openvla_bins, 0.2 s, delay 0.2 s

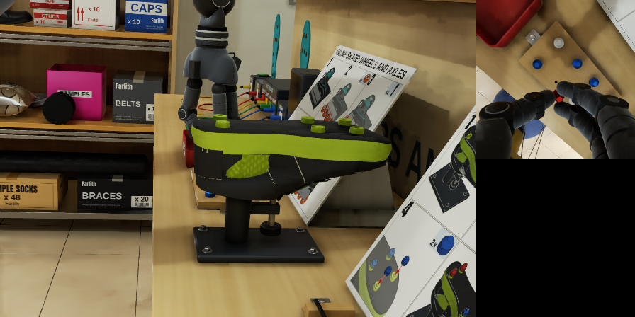R -60 -32 1149, -7 96 26, 77 21 -60, 0, tips 0 -12 176, 15 10 178, -15 9 177. Base. Camera 359, 7 -96 -26

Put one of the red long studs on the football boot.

131 107 113 128 129 126 0 128 128 128 128 128 128 128 128 128 128 128 128
